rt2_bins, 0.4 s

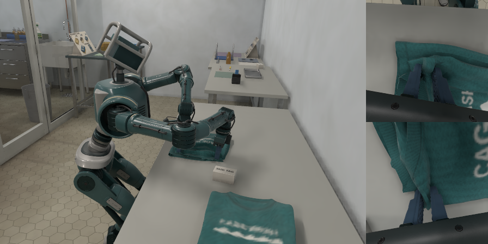R 487 -167 821, -9 5 -99, 38 92 1, 13. L 314 -97 821, -10 4 -99, 39 92 0, 20. Base. Camera 233 -1365 1468, 7 93 -37, 100 -6 3

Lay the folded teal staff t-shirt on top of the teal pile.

0 128 128 128 128 128 128 239 128 128 134 128 127 122 145 128 128 128
